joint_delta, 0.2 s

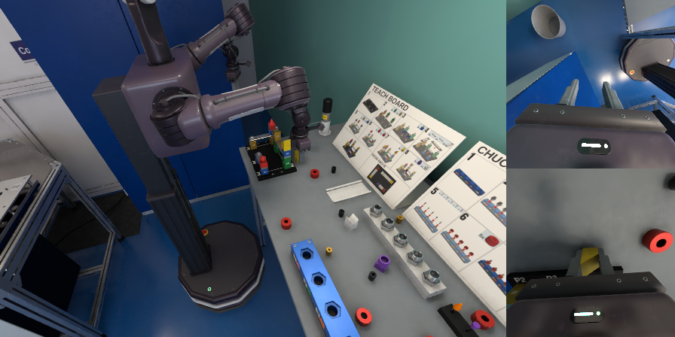R joints 99 6 -125 82 -57 13 -14, 493 -19 17, -1 0 -100, 4 -100 0, 27. L joints 115 3 106 108 65 18 -48, 323 534 142, -1 0 -100, -43 -90 0, 46. Torso joints 792. Base. Camera 180 -795 707, 10 74 -66, 97 -22 -11

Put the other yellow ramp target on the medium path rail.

R500500500500500500500473 B500500500
